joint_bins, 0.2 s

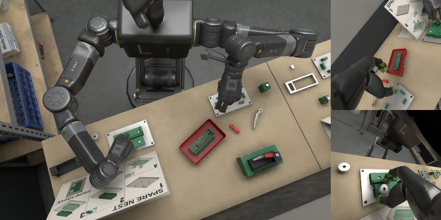R joints 106 23 -93 62 128 -111 -116, 509 -137 56, -1 0 -100, -95 30 1, 42, tips 15 18 124, 24 75 125, 6 76 125, -10 40 66, -21 39 59. L joints 138 75 -80 140 100 -95 63, 330 246 192, 0 0 -100, -100 8 0, 52, tips 15 -13 124, 23 -80 125, 6 -81 125, -10 -41 66, -21 -39 59. Torso joints 182. Base. Camera 574 45 1009, -23 0 -97, -1 100 0

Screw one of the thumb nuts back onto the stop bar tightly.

128 128 128 128 128 128 128 106 128 129 129 128 127 129 128 125 128 128 128 128 128 128 128 128 128 128 128 128 128 128 137 128 128 128 128 128 128 128 128 128 128 128 128 128 128 128 128 128 128 128
